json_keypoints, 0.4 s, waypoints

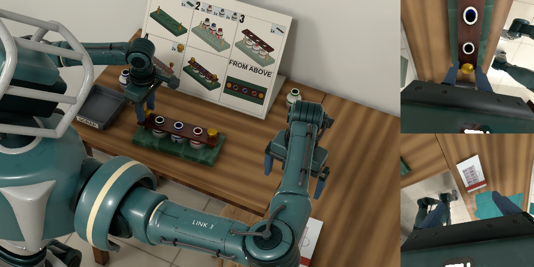R 361 -448 242, 0 0 -100, 0 -100 0, 110. L 472 28 91, 1 -1 -100, -100 -2 -1, 38. Base. Camera -505 -719 1412, 56 33 -76, 53 -85 2
{"right": {"points": [361.1, -448.4, 362.4, 361.1, -383.4, 242.4, 361.1, -513.4, 242.4]}, "left": {"points": [470.6, 28.7, 210.5, 443.0, 27.3, 90.2, 500.6, 28.6, 90.8]}, "base": [0.0, 0.0, 0.000]}

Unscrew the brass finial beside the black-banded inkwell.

{"left": {"points": [470.7, 28.8, 210.5, 446.1, 27.3, 90.3, 497.7, 28.5, 90.8]}, "base": [-0.2, 0.1, 0.000]}
